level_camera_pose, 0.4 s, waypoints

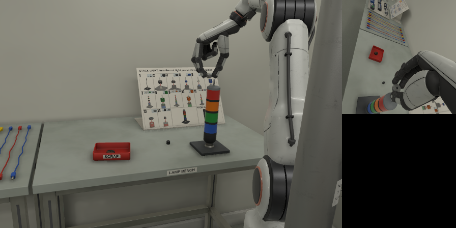R 147 155 1094, -1 100 2, -98 -1 20, 17, tips 22 48 176, 34 86 178, 9 86 177, -14 61 80, -31 60 72. Camera 461, 1 28 96, 100 -4 0
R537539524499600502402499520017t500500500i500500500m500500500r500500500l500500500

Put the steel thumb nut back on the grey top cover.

R543538527500600500400500506002t502511497i499494498m500495498l501500500
